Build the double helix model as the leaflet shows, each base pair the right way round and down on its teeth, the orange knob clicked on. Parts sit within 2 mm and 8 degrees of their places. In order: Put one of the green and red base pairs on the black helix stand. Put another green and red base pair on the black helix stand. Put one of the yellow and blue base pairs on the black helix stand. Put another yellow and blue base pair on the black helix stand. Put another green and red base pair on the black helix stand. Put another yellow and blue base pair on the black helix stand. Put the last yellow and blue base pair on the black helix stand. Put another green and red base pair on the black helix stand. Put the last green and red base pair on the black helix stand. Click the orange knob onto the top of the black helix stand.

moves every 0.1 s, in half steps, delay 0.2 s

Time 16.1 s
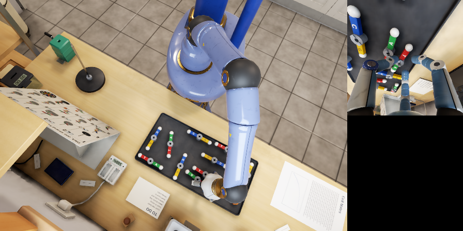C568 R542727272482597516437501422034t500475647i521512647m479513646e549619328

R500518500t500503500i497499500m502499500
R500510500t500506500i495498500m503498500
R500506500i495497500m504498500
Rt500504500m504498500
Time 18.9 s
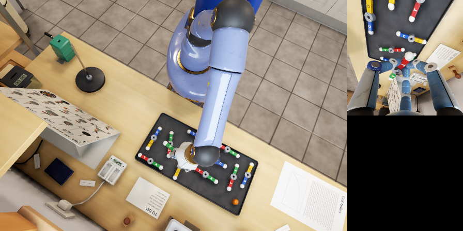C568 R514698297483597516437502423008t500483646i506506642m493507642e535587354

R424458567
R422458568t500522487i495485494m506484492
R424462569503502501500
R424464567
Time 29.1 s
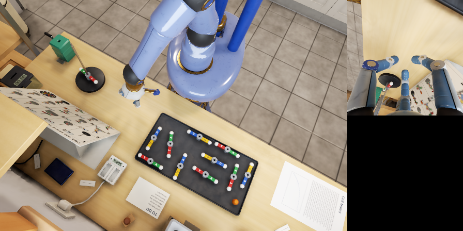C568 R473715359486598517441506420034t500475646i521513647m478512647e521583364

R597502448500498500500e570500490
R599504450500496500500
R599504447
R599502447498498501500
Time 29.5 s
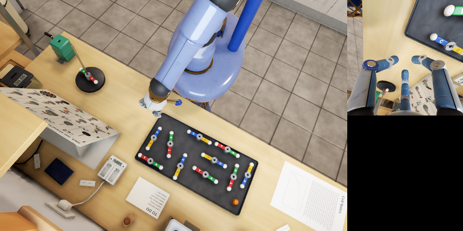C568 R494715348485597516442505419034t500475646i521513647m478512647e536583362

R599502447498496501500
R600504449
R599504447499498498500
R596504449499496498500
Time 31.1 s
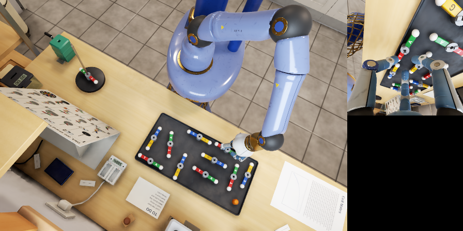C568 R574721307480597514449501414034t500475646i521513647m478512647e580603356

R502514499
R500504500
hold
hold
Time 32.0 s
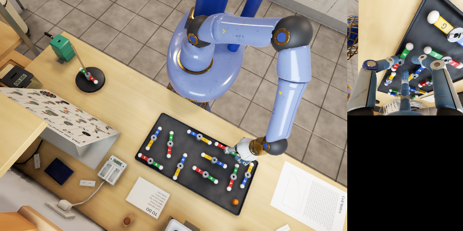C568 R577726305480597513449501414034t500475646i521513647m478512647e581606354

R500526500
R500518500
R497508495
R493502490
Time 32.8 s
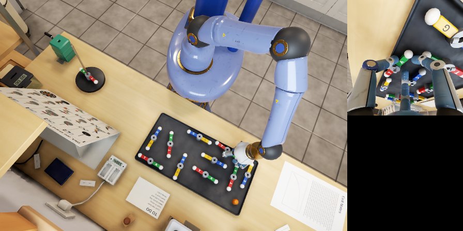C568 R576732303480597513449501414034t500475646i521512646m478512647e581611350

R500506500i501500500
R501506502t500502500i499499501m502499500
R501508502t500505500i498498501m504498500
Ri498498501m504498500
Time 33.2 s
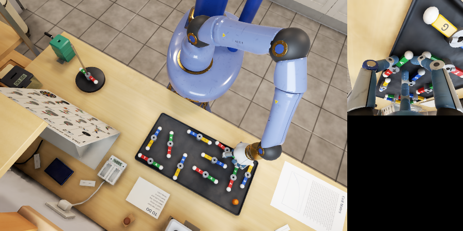C568 R576733302481597513449501414031t500475646i519511646m479512647e581611350

Rt500500499i501500500m501499499
Rt500507497i492495496m510494495
Rt500515493i483490490m518489489
Rt500520490i478487485m524486485
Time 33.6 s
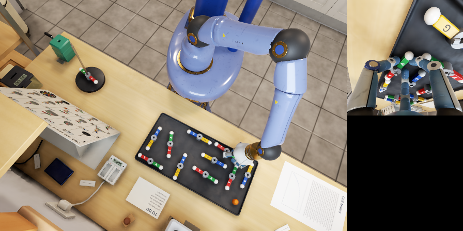C568 R576733303481597513449501414021t500479646i514508645m484509645e582612350

Rt500513494i490492493m510493494
Rt500514494i495492496m504493498
Rm506493496
Ri495491496
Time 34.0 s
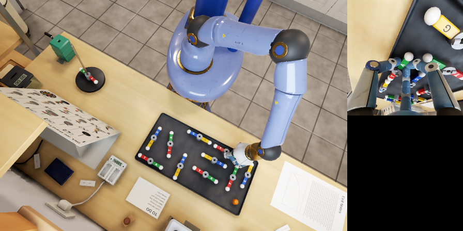C568 R576733303480597513449501414008t500482645i506507642m494507641e582612349

hold
hold
R498490501
R498476501i495490496m506492495
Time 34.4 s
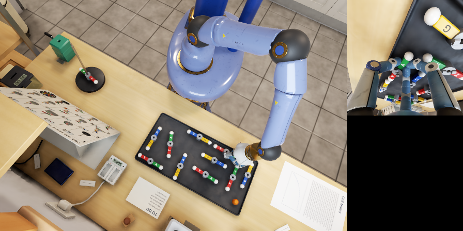C568 R576733303480597513449501414009t500482645i507507642m494507642e582612349

R497456502
R489440505
R472432516t500513494i491492493m506493495
R449432528503498501500t500515493i489491492m508492494
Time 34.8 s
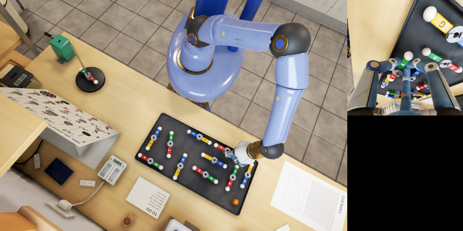C568 R575725303481597513449501414008t500482645i507506643m494507641e579606353

R428442540503496501500t500517492i487490490m511490492
R414454547501496502500t500519490i485488488m513489490
R409462550502494499500
R407464551502492499500t500518490e450452537
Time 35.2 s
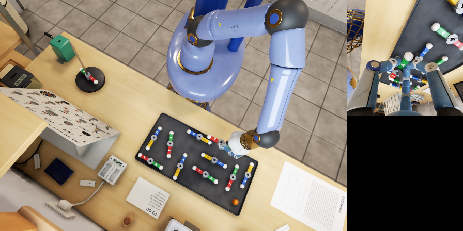C568 R561713311481597513451501413008t500482645i506507642m494507642e570593361

R406466550503492501500
R406466550503490501500
R405464548503490501500
R404464551503492501500
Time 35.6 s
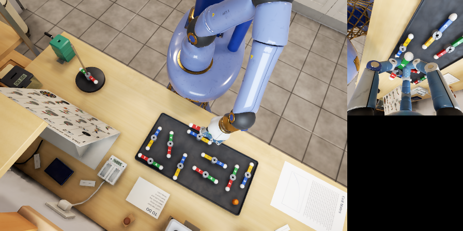C568 R541705322481598512457503410008t500482645i506507642m494507641e558583369

R404464551501492502500
R400466549501492502500
R403466549504490502500
R406466550504490502500
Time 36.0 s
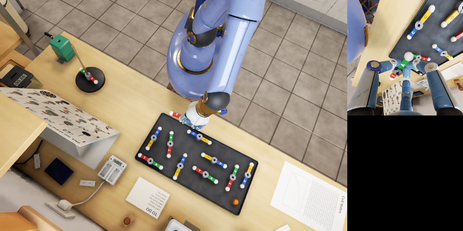C568 R521698332481598511463503407008t500483645i506507642m495507641e544576380

R407466551503492501500
R404466551503492501500
R406466550502492503500
R405466548502492503500
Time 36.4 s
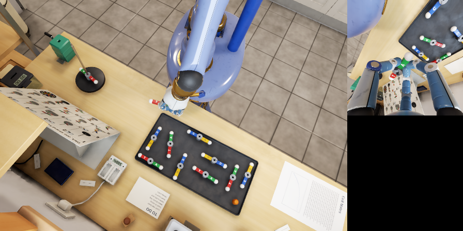C568 R501690343482598511469505405008t500482645i506507642m495507641e532573393

R401464550503492501500
R400464551503490501500e471502550
R403464552502490503500
R405464553502492503500
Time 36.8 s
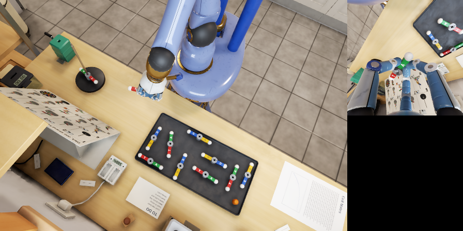C568 R481683354482598510476505403008t500483645i506507642m495507641e524573405

R405464553504492502500
R407464551504492502500e490502514
R409464550504492502500e487502509
R406464550501490502500
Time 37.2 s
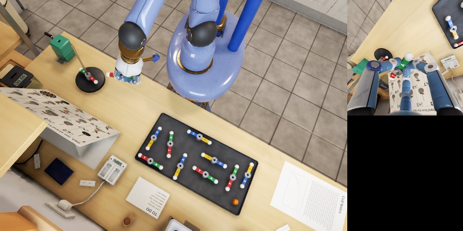C568 R462676365481598510482506402008t500483645i506507642m495507641e521573412

R403462549501490502500i487487489
R402460548504492502500
R401462550504492502500
R402464555502492503500
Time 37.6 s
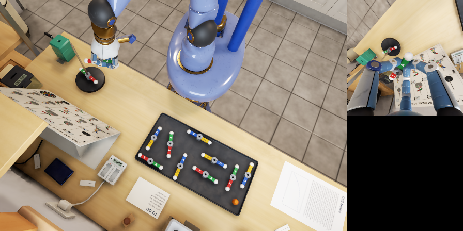C568 R442668376481598509489507401008t500482645i506507642m495507641e514575416

R408468553i485489489
R417472545501498502500
R429480537501498502500
R442488531
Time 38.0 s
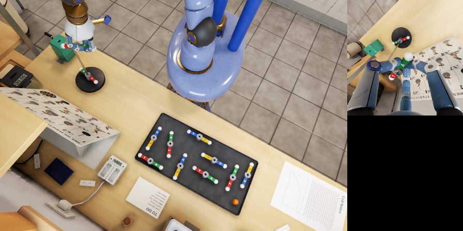C568 R423661386481598509493508401008t500483645i506507642m495507641e501582425

R464498519
R483506507
R494506502t500516492i489490491m510490492
R498502501501500502500t500512494i493492494m506493495
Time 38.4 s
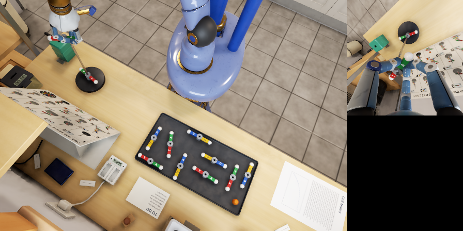C568 R414661391480598509494508401008t500483645i506507642m495507641e495585427

hold
hold
hold
hold
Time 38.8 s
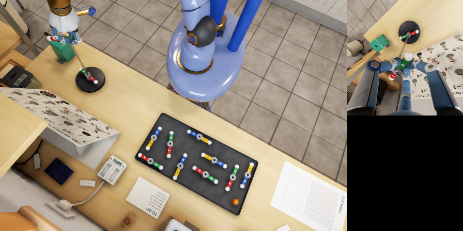C568 R414661391479597509494508401008t500482645i506507642m494507642e495585427

hold
R505504504501500502500
R510512508502500503500
R511516510503500505500
R511518510503502505500
R509520506
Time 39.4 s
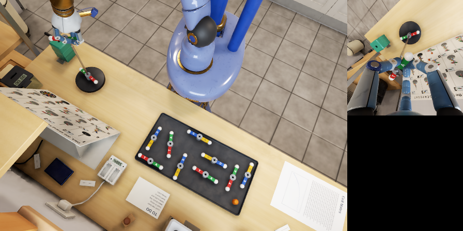C568 R415663392477597511494510401008t500482645i506507642m494507642e497584427

R505520504
R501520502
R502518499
R502516499
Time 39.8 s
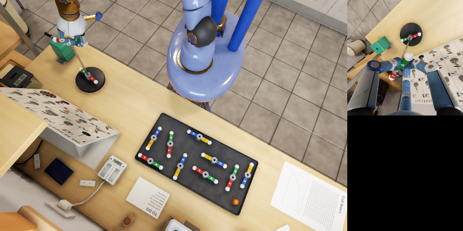C568 R417668393476596512493510401008t500482645i506507642m494507642e498584427

R502514499
R502512499
R500508500
R498506501
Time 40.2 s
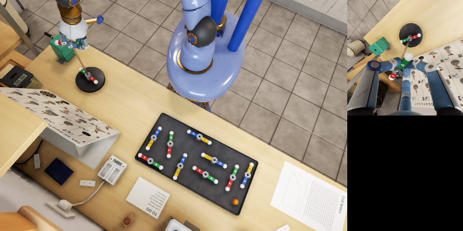C568 R417671393476596512493510401008t500482645i506507642m494507642e497585428

R498506501
R497508499
R497508499
R498506501
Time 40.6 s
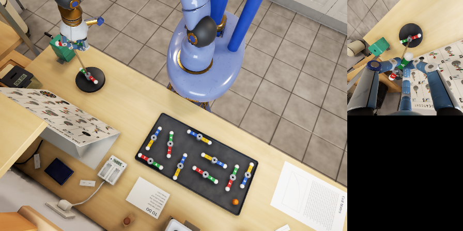C568 R417673393476596512493510401008t500482645i506507642m494507641e496585428

Rt500513494i491491493m507492495
Rt500512494i492492494m506493495
Rt500513493i491492493m507492494
Rt500512494i492492494m506493495
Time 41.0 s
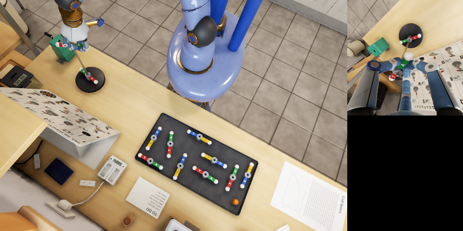C568 R417674393476596512493510401008t500482645i506507642m495507641e496585428

Rt500513494i491492494m507492495
Rt500515492i488490491m509491493
Rt500517491i486489489m511489491
R497502499t500518490i485488488m512489490
R499508498t500519490i484488488m513488490
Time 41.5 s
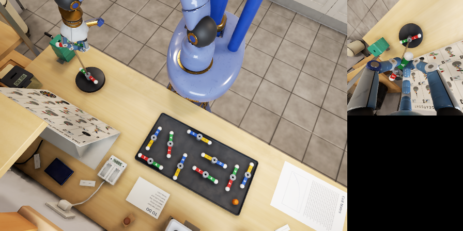C568 R417674393476596512493510401008t500482645i506507642m495507641e496585428

R500518500
R498536501
R498552501t500514494i491491494m507492495
R497568499t500513494i491492494
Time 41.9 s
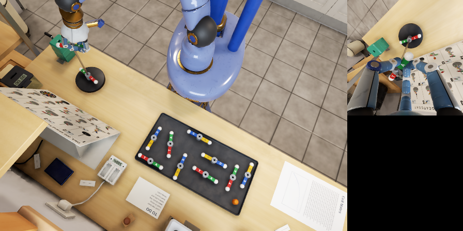C568 R417676393476596512493510401007t500482645i506507642m495507641e494586428

R497580499t500514493i490491492m508491494e465524497
R497588499t500515493i489491492e459526496
R497590499t500517492i487490490m510490492e456532498
R497592499t500519490i485489488m512489490e456536498
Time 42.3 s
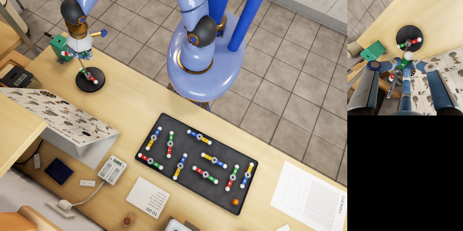C568 R416692393476596512493510401008t500482645i507507643m495507641e486591428

R497590499i483488487m513488489e454544506
R497580499t500520490e455548515
R497566499i484488488e463548520
R499550498e473542520
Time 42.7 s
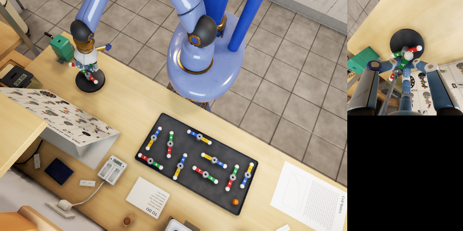C568 R416711393477596512493510401007t500482646i506506642m495507641e477600430

R500536500e481530515
R500520500e489514505
R500512500t500517491i487490490m510490492
R500506500t500513494i491492494m506492496
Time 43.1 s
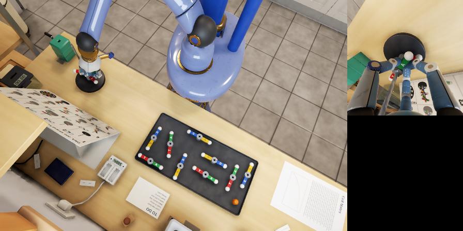C568 R417721393476596512493510401007t500482646i506506642m495507641e472607432

R500504500t500510495i493494495m505494496
R501502497t500504499i497498499m502498499
R499500496t500499500i500500499m500500499
Ri501500500m499501500
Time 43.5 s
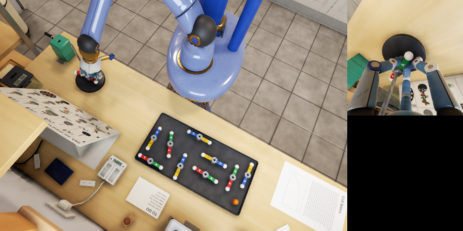C568 R417722393476596512493510401008t500482646i506507643m495507642e472608432

Rt500499499i501500499
Rt500499499i502501500m498501500
Rt500497500i503501500m497502500
Rt500497500i503501500
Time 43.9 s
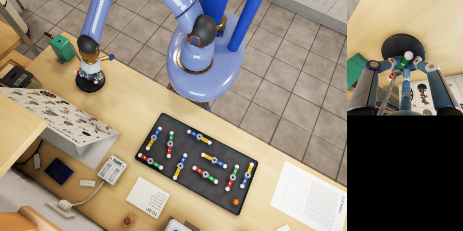C568 R417722393476596512493510401012t500479646i508508643m493508642e471608432

Rt500498500i504502501m497502501
Rt500500501i507503502m493502502
Ri508502503m492502504
R502498499m492502503
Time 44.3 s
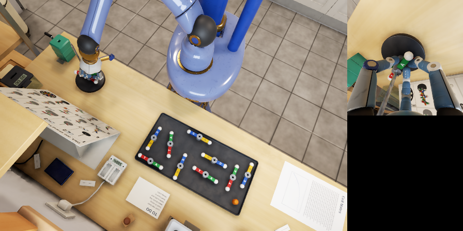C568 R417722393476596512493510401019t500476646i512509643m490510642e471608432

R502494499t500499500i504501502
R502488499i503501501m497501501
R504482499m498500501
R508476497
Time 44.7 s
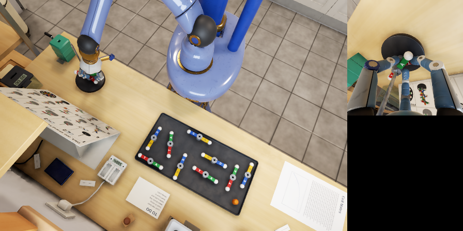C568 R417721393476596512493510401029t500476647i519511646m481512646e472607432

R516468492
R527462487m499500500
R547464476
R567474463499502498500
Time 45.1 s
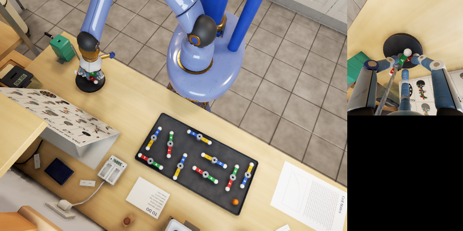C568 R419715391476596512493510401032t500476647i520512646m480512647e476602432

R582486451499506498500
R592494447497508499500e524462456
R595500445497510499500
R594502443499510498500
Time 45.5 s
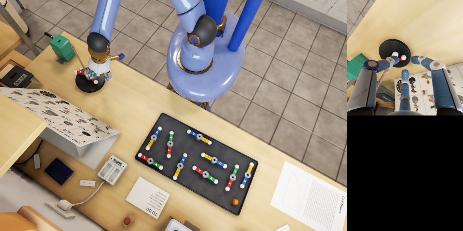C568 R434711383476596512490510401032t500476647i520512646m479512646e482593425

R593504441498510497500
R593506441496512498500
R595508447497512499500
R597510448497510499500e505492442
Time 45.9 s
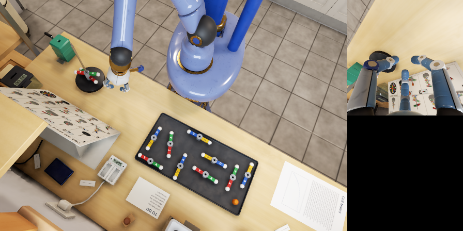C568 R454711371477597512482508402032t500476647i520512646m479512646e484589414

R597508448496510498500e504494437
R595506447498512497500e500498438
R596506446499512498500
R598508445497510499500
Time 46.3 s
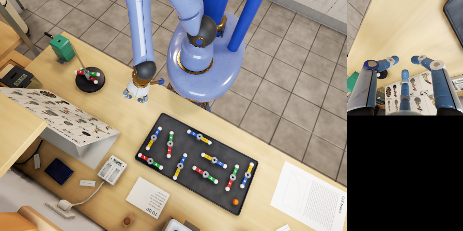C568 R475713360477597512474506404032t500476647i520512646m479512646e485587401

R599508442496510498500
R597508444496512498500
R597510444497512499500
R598510445497510499500
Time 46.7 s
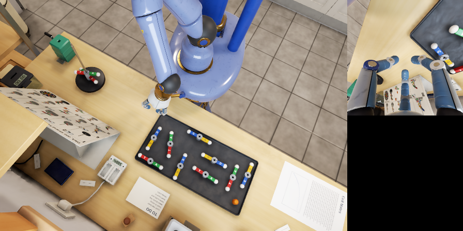C568 R495714348478597512466505406032t500476647i520512646m479512646e485590384

R598508445499510498500
R597504444498510497500
R596504442496510498500
R594508446497510499500
